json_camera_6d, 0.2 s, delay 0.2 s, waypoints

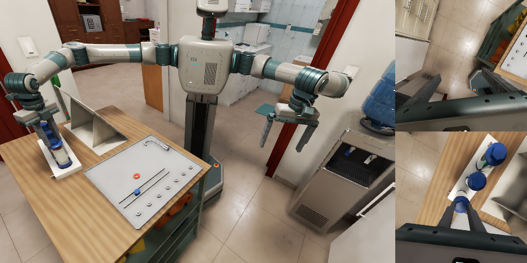R -629 39 782, -7 80 60, 33 -55 77, 36. L 316 55 689, -8 80 60, -99 -13 4, 128. Base. Camera 727, 8 -80 -60
{"right": {"position": [-0.629, 0.039, 0.782], "rotation": [-0.942, -0.250, 0.222, 0.327, -0.545, 0.772], "gripper": 0.036}, "left": {"position": [0.316, 0.055, 0.689], "rotation": [-0.108, 0.589, -0.801, -0.991, -0.125, 0.041], "gripper": 0.128}, "base": [0.000, 0.000, 0.000]}

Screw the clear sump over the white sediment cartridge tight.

{"right": {"position": [-0.629, 0.039, 0.782], "rotation": [-0.245, -0.591, 0.768, 0.967, -0.089, 0.240], "gripper": 0.032}, "left": {"position": [0.317, 0.054, 0.689], "rotation": [-0.107, 0.588, -0.802, -0.991, -0.126, 0.041], "gripper": 0.128}, "base": [0.000, 0.000, 0.000]}
